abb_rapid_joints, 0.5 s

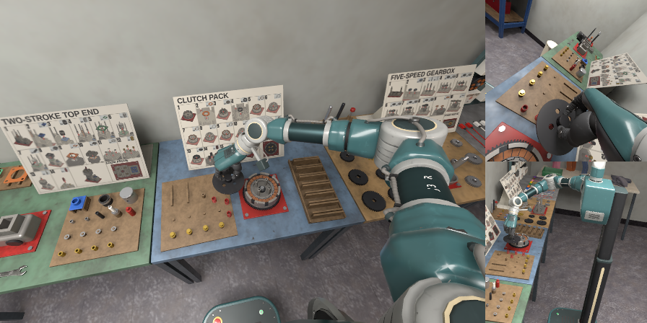R joints 73 40 -97 90 107 -45 -55, 509 -41 932, 1 0 -100, 0 100 0, 11, tips 15 29 124, 15 65 125, 7 45 63, -10 42 56, -22 42 51. Torso joints 815. Base. Head -11 53. Camera 127 -18 1528, 59 -11 -80, -19 -98 0
MoveAbsJ [72.8,40.5,-97.1,89.9,106.7,-45.3,-54.5], vmax, fine, tool0;
g_MoveTo 11.1;
Set_thumb [15.0,28.8,124.2];
Set_index [15.4,65.1,125.0];
Set_middle [6.9,44.9,62.8];
Set_ring [-10.0,42.1,56.3];
Set_little [-21.7,42.0,51.0];
Set_torso [815.3];
Set_base [0.0,0.0,0.0];
Set_head [-11.0,53.0];

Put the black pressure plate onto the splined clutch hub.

MoveAbsJ [69.5,54.1,-94.8,92.5,111.8,-48.8,-67.4], vmax, fine, tool0;
g_MoveTo 0.0;
Set_thumb [16.0,40.6,121.1];
Set_index [17.0,53.6,121.5];
Set_middle [6.9,44.9,62.6];
Set_ring [-10.0,42.1,55.8];
Set_little [-21.0,41.6,50.9];
